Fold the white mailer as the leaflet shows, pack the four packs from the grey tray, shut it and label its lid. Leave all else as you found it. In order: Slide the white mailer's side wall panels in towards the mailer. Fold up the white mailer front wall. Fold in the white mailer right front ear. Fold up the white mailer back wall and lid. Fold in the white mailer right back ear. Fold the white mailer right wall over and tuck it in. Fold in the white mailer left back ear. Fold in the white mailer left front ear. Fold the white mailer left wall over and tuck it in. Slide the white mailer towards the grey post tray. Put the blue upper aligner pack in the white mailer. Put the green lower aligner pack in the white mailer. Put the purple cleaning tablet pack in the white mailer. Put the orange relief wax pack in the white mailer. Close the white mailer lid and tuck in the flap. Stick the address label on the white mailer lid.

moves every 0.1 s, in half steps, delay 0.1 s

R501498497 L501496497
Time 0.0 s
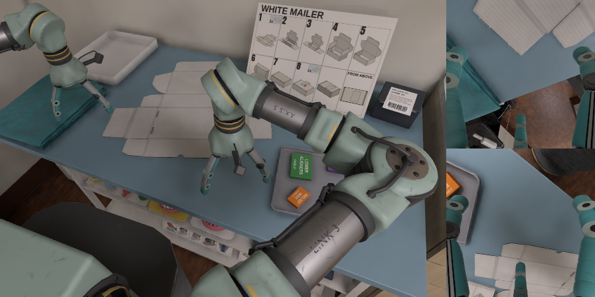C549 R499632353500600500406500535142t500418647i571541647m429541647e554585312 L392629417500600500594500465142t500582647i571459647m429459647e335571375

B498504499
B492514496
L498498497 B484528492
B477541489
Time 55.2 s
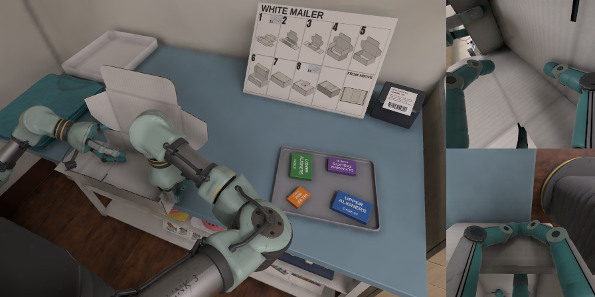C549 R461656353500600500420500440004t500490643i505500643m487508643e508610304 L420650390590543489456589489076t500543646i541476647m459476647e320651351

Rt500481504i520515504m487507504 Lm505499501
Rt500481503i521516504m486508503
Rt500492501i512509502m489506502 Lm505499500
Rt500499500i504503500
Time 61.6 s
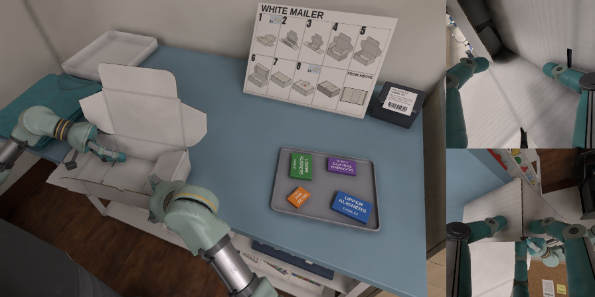C549 R455645346454568558411462473031t500471645i518512643m483510642e515634259 L420651390589545490454589493086t500542645i548472646m452472647e320651352

Rt500499500m495504501
Rt500498501i502501500m497503500
Rt500498501i502502500m498502500
Rt500498501m497502501
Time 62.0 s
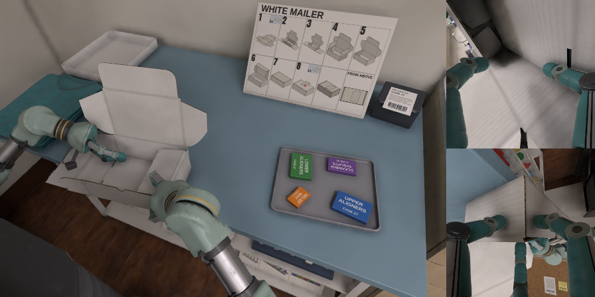C549 R455645347454566560411462474044t500469645i526513645m475514645e514635258 L420651390589545490454589493086t500542645i548472646m451472647e320651352

Ri501502501m497502501
Rt500499501i501502501
hold
Rm499501500 Lm501500500
Ri501500500
hold
Rm499500500
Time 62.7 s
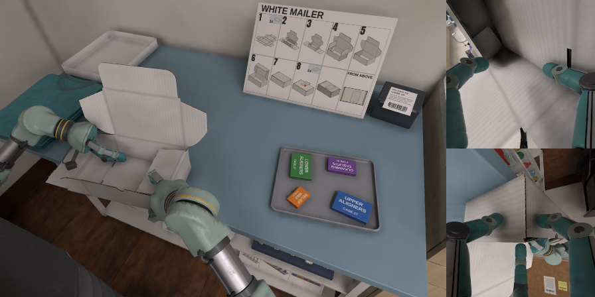C549 R455645348454566560411462474051t500465647i528516646m471517646e514636258 L420651390589545490454589493086t500542645i548472646m452472647e320651352

hold
Rt500499500i502501500m498501500
Rt500494500i507504500m494503500
Rt500493500 Lm500501500
Rt500494500
Ri502502500
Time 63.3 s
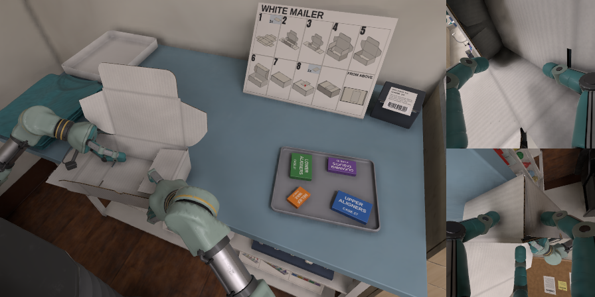C549 R454645348454566560411462473064t500459647i534520646m466519646e514636259 L420651390589545490454589493086t500542645i548472646m452472647e320651352

hold
Rt500501500
hold
Rt500502500
Rt500503500i499499500
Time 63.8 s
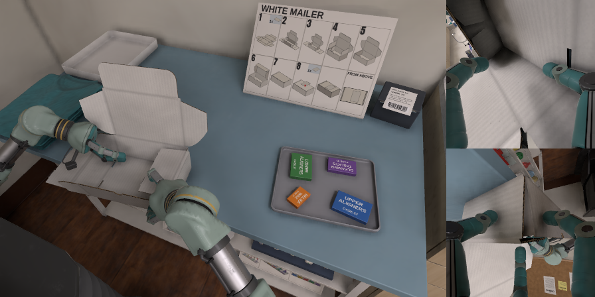C549 R454645348454566559412462473067t500457647i536521646m465520646e514636259 L420651390589545490454589493086t500542645i548472646m452472647e320651352

hold
Rt500503500
Rt500503500
Rt500503500i498499501 Lm500499500
